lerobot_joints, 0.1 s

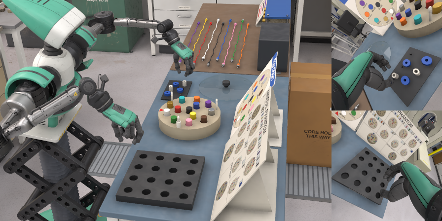R joints 103 92 -70 126 84 -80 33, 433 -342 181, 0 0 -100, 100 1 0, 31, tips 15 24 124, 23 70 125, 6 70 125, -10 40 66, -22 39 59. L joints 82 89 -70 110 95 -57 -7, 488 362 72, 0 0 -100, -89 45 0, 29, tips 14 -25 125, 24 -69 125, 6 -68 125, -10 -40 66, -21 -39 60. Torso joints 231. Base. Camera 849 -1539 1039, -20 83 -52, 98 20 -5
{"right_j1.pos": 103.0, "right_j2.pos": 92.2, "right_j3.pos": -69.6, "right_j4.pos": 125.5, "right_j5.pos": 84.4, "right_j6.pos": -79.7, "right_j7.pos": 33.2, "right_grip.pos": 32, "right_thumb_x.pos": 14.8, "right_thumb_y.pos": 24.2, "right_thumb_z.pos": 124.0, "right_index_x.pos": 23.4, "right_index_y.pos": 69.5, "right_index_z.pos": 124.9, "right_middle_x.pos": 6.0, "right_middle_y.pos": 70.0, "right_middle_z.pos": 125.1, "right_ring_x.pos": -10.0, "right_ring_y.pos": 40.3, "right_ring_z.pos": 65.7, "right_little_x.pos": -21.7, "right_little_y.pos": 39.0, "right_little_z.pos": 59.1, "left_j1.pos": 81.9, "left_j2.pos": 88.8, "left_j3.pos": -69.6, "left_j4.pos": 109.9, "left_j5.pos": 95.3, "left_j6.pos": -57.3, "left_j7.pos": -6.5, "left_grip.pos": 30, "left_thumb_x.pos": 14.4, "left_thumb_y.pos": -24.7, "left_thumb_z.pos": 124.5, "left_index_x.pos": 23.7, "left_index_y.pos": -68.7, "left_index_z.pos": 125.0, "left_middle_x.pos": 6.0, "left_middle_y.pos": -68.5, "left_middle_z.pos": 125.3, "left_ring_x.pos": -9.6, "left_ring_y.pos": -40.0, "left_ring_z.pos": 65.9, "left_little_x.pos": -21.0, "left_little_y.pos": -39.0, "left_little_z.pos": 59.8, "t1.pos": 231.1, "forward.pos": 0.0, "left.pos": 0.0, "turn_left.pos": 0.0}

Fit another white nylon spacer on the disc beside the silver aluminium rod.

{"right_j1.pos": 103.0, "right_j2.pos": 92.2, "right_j3.pos": -69.5, "right_j4.pos": 125.6, "right_j5.pos": 84.4, "right_j6.pos": -79.8, "right_j7.pos": 33.3, "right_grip.pos": 31, "right_thumb_x.pos": 15.1, "right_thumb_y.pos": 24.5, "right_thumb_z.pos": 124.1, "right_index_x.pos": 23.4, "right_index_y.pos": 69.4, "right_index_z.pos": 125.0, "right_middle_x.pos": 6.0, "right_middle_y.pos": 69.8, "right_middle_z.pos": 125.1, "right_ring_x.pos": -10.0, "right_ring_y.pos": 40.3, "right_ring_z.pos": 65.8, "right_little_x.pos": -21.5, "right_little_y.pos": 39.1, "right_little_z.pos": 59.1, "left_j1.pos": 80.1, "left_j2.pos": 88.8, "left_j3.pos": -70.7, "left_j4.pos": 109.9, "left_j5.pos": 94.3, "left_j6.pos": -54.5, "left_j7.pos": -6.8, "left_grip.pos": 30, "left_thumb_x.pos": 14.6, "left_thumb_y.pos": -24.6, "left_thumb_z.pos": 124.5, "left_index_x.pos": 23.7, "left_index_y.pos": -68.8, "left_index_z.pos": 125.0, "left_middle_x.pos": 6.0, "left_middle_y.pos": -68.5, "left_middle_z.pos": 125.3, "left_ring_x.pos": -9.7, "left_ring_y.pos": -40.0, "left_ring_z.pos": 65.9, "left_little_x.pos": -20.7, "left_little_y.pos": -39.0, "left_little_z.pos": 60.0, "t1.pos": 231.1, "forward.pos": 0.0, "left.pos": 0.1, "turn_left.pos": 0.0}
